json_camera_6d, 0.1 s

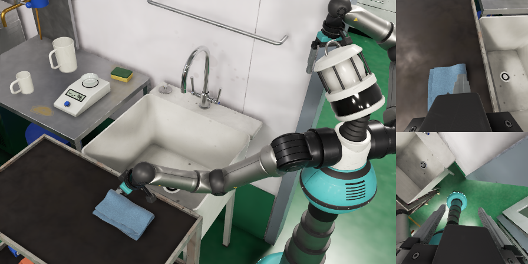R 428 -221 1419, -5 73 68, 97 -13 21, 80. L -274 204 1424, -48 35 81, 53 -62 58, 0. Camera 2072, 4 -73 -68
{"right": {"position": [0.428, -0.221, 1.419], "rotation": [-0.241, -0.671, 0.702, 0.970, -0.132, 0.207], "gripper": 0.080}, "left": {"position": [-0.274, 0.204, 1.424], "rotation": [-0.703, -0.702, -0.115, 0.527, -0.623, 0.578], "gripper": 0.000}}

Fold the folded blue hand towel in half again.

{"right": {"position": [0.428, -0.221, 1.419], "rotation": [-0.241, -0.670, 0.702, 0.970, -0.132, 0.206], "gripper": 0.080}, "left": {"position": [-0.289, 0.211, 1.444], "rotation": [-0.715, -0.686, -0.133, 0.520, -0.650, 0.555], "gripper": 0.000}}
